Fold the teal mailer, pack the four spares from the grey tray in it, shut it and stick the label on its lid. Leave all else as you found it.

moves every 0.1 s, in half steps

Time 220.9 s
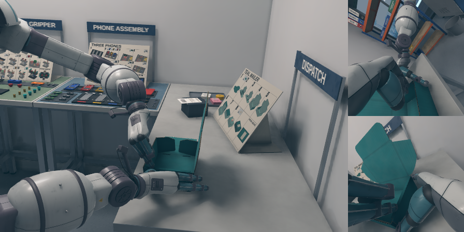C521 R496646474506550586600502492119t522475648i533668630m506690626e380603357 L484632475546587484503516599000t529445600i525438654m508446593e415589611

Rt502515506i499488509 Li499494501
Rt501520507i499488509 Li499493501
Rt500525508i500488508
Rt499529508i501487508
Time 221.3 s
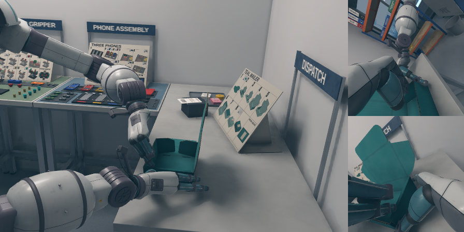C521 R496646473506550586600502492119t522477648i531661636m506690626e379602356 L484632475546587484503516599000t529446600i525438654m508446593e415589612

Rt502527508
Rt501526508 Li499492502
hold
hold
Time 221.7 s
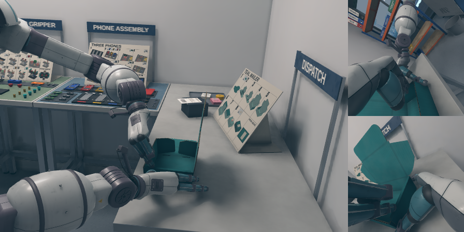C521 R495646473505550587600503493119t520479648i532660636m506690626e380601356 L484631475546587484503516599000t529446600i525438654m508446593e415589612

Rt507503502 Li499490502
Rt508501501
Rt507501502
Rt505505503i501492505
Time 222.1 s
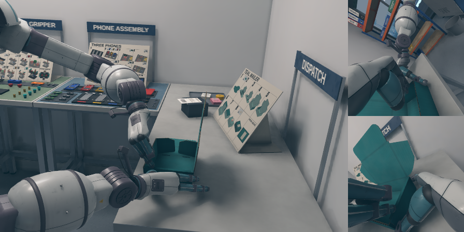C521 R496646473506550586600502492119t523474647i532657638m506690626e380602356 L484632475546587484503516599000t529446600i525438654m508446593e415589612

Rt505506503 Li499490502
Rt501507503
Rt494509503
Rt492511503i501494504
